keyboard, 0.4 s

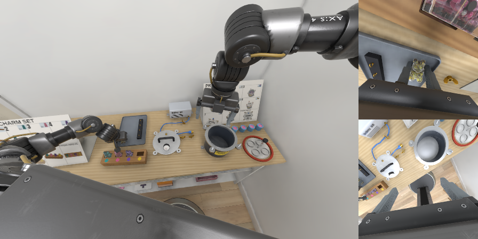R 133 359 308, 0 100 0, 97 0 -25, 110. L -376 694 404, -7 94 34, -98 0 -21, 33. Base. Camera 1493, 0 77 64, 100 0 0

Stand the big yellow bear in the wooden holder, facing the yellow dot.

L> d5 r24 s1 q3 l4 x10
